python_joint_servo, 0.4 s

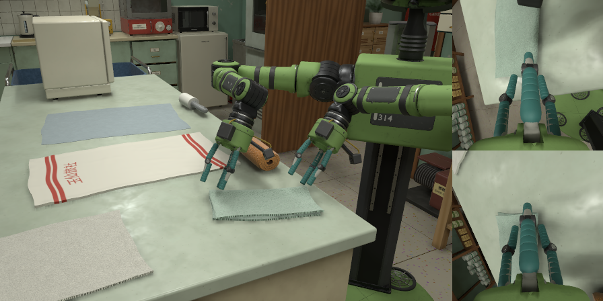R joints -22 90 24 129 60 -75 82, 454 -407 41, 53 -20 -82, -58 -80 -18, 46. L joints 100 -14 -96 109 -126 82 -91, 359 -217 44, 57 -35 -74, -62 -78 -10, 46. Torso joints 582. Camera 1226 -96 466, -87 -32 -38, -35 94 0
right.servo_j([-0.383, 1.571, 0.417, 2.257, 1.053, -1.307, 1.432])
right.gripper.move(0.046)
left.servo_j([1.741, -0.251, -1.682, 1.903, -2.205, 1.428, -1.590])
left.gripper.move(0.046)
torso.move(0.582)

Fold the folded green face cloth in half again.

right.servo_j([-0.346, 1.745, 0.489, 2.193, 1.367, -1.326, 1.285])
right.gripper.move(0.060)
left.servo_j([1.784, -0.178, -1.515, 1.925, -2.027, 1.477, -1.664])
left.gripper.move(0.059)
